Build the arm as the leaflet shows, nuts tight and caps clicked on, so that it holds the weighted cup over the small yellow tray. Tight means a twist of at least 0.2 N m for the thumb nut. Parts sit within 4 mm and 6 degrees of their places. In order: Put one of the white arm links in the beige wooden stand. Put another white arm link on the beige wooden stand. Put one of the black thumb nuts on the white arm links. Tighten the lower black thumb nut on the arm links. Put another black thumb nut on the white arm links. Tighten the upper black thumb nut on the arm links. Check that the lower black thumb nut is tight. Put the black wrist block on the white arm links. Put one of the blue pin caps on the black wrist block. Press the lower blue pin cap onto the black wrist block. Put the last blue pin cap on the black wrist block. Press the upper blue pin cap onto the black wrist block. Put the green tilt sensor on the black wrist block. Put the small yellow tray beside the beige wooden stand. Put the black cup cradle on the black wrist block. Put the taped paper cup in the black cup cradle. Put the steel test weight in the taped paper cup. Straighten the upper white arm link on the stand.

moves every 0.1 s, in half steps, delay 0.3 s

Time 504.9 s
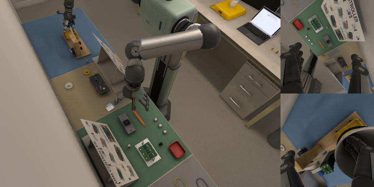C558 R368790585484594469502531595126t500407633i523558647m500557647r477604628e447683612 L509700361500600500400500502126t500576645i523426647m500426647r477426647e576623395

R502500500504500500500
R502500500504500500500
hold
hold
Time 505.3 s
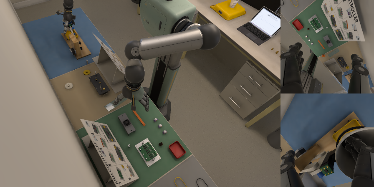C558 R368791585484595473502527596126t500407633i523558647m500557647r477604628e446683611 L509700361500600500400500502126t500576645i523426647m500426647r477426647e576623395

hold
R504484498496500500500
R504470498492500501500
R504458498494500501500
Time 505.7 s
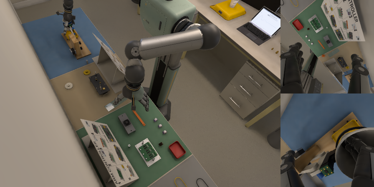C558 R368791585484596475502525597126t500407633i523558647m500557647r477604628e446683610 L509700361500600500400500502126t500576645i523426647m500426647r477426647e576623395

R504450498
R504444500
R504444500
R504450502508500499500
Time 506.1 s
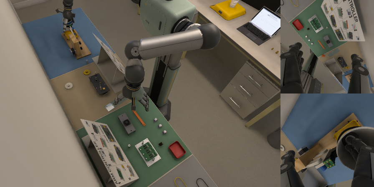C558 R368784585484594472501529596126t500407633i523558647m500557647r477604628e448682613 L509700361500600500400500502126t500576645i523426647m500426647r477426647e576623395

R502454502518500498500
R502460504526500499500
R503462508530502500500
R499460512522514505500
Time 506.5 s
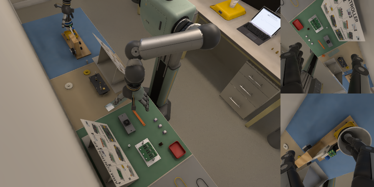C558 R368774586484596475502525597126t500407633i523558647m500557647r477604628e450680615 L509700361500600500400500502126t500576645i523426647m500426647r477426647e576623395

R496454516513524510500
R496454518505528511500
R496458514501526510500
R497468510501520508500
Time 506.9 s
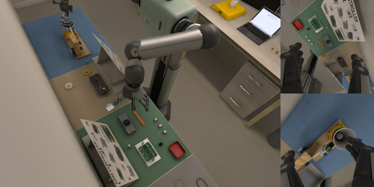C558 R367765588481598494508508599126t500407633i523558647m500557647r477604628e449679614 L508700361500600500400500502126t500576645i523426647m500426647r477426647e576623395

R497478506501514506500
R500488502
R502494500500502500500
hold
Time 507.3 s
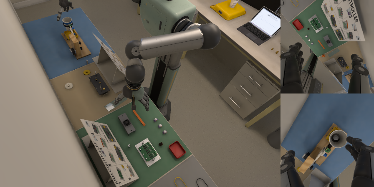C558 R365758591474597499523508597126t500407633i523558647m500557647r477604628e452678618 L509700361500600500400500502126t500576645i523426647m500426647r477426647e576623395

hold
hold
hold
R504498500
